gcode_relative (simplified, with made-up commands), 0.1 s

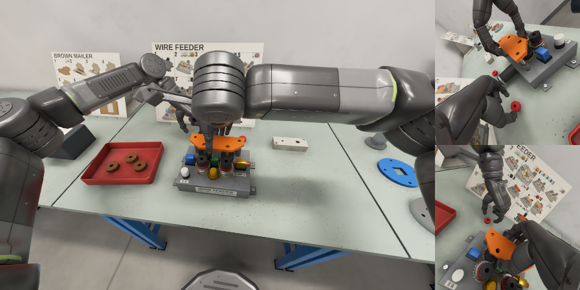R 460 79 110, -1 9 -100, 100 5 0, 47, tips 15 16 124, 21 78 125, 4 77 125, -13 77 122, -27 74 109. L 566 166 47, 0 0 -100, 13 99 0, 22, tips 16 -21 124, 15 -73 125, 6 -44 74, -10 -40 66, -21 -39 60. Base. Head 8 35. Camera 171 14 395, 69 11 -72, 14 -99 -2

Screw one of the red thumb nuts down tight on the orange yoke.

T1 G91 G1 X0.0 Y0.0 Z0.0 A0.0 B0.0 C0.0 S31.7
T2 G91 G1 X-0.7 Y-0.4 Z-8.2
